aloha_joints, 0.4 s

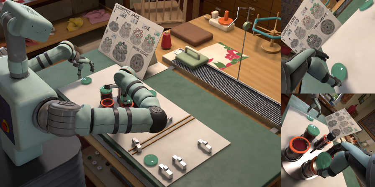R joints 73 44 -67 109 74 -70 59, 475 -10 140, 0 0 -100, 71 71 0, 53, tips 13 6 104, 17 71 105, 3 71 105. L joints 17 45 -3 105 59 -87 49, 502 376 63, 0 0 -100, -100 -9 0, 72, tips 13 3 104, 18 -81 105, 3 -82 105. Torso joints 259. Base. Camera -345 -1130 1195, 50 62 -60, 77 -63 -1
[0.294, 0.780, -0.054, 1.825, 1.023, -1.525, 0.849, 0.89, 0.013, 0.003, 0.104, 0.018, -0.081, 0.105, 0.003, -0.082, 0.105, 1.266, 0.760, -1.178, 1.904, 1.288, -1.230, 1.027, 0.65, 0.013, 0.006, 0.104, 0.017, 0.071, 0.105, 0.003, 0.071, 0.105, 0.259, 0.000, 0.000, 0.000]

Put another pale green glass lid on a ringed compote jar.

[0.277, 0.757, -0.070, 1.791, 0.974, -1.462, 0.814, 0.90, 0.013, 0.003, 0.104, 0.018, -0.082, 0.105, 0.003, -0.082, 0.105, 1.249, 0.753, -1.183, 1.898, 1.264, -1.218, 1.022, 0.47, 0.014, 0.022, 0.103, 0.018, 0.060, 0.104, 0.004, 0.066, 0.104, 0.259, 0.000, 0.000, 0.000]
